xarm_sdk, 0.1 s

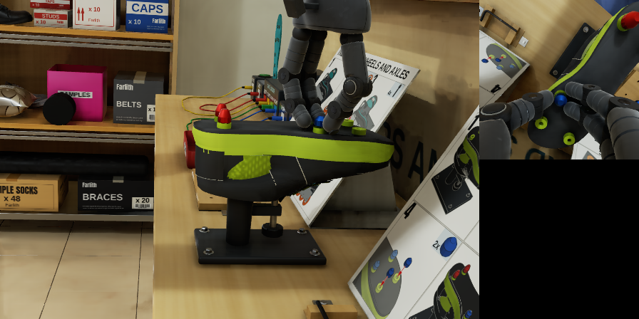R 697 -174 209, 0 0 -100, -52 85 0, 14, tips 0 -19 176, 15 17 178, -15 18 178. Base. Camera 473 -968 359, 14 96 -26, 99 -13 7
arm.set_servo_cartesian([696.8, -173.8, 209.4, 180.0, -0.1, -148.4])
arm.set_gripper_position(79)
arm.move_thumb(0.0, -19.0, 176.1)
arm.move_index(15.2, 17.3, 177.6)
arm.move_middle(-15.2, 17.8, 178.0)
base.move(0.0, 0.0, 0.0)

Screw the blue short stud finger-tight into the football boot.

arm.set_servo_cartesian([698.1, -172.8, 208.6, 179.8, -0.2, -122.8])
arm.set_gripper_position(78)
arm.move_thumb(0.0, -19.1, 176.1)
arm.move_index(15.2, 17.4, 177.5)
arm.move_middle(-15.2, 18.2, 178.5)
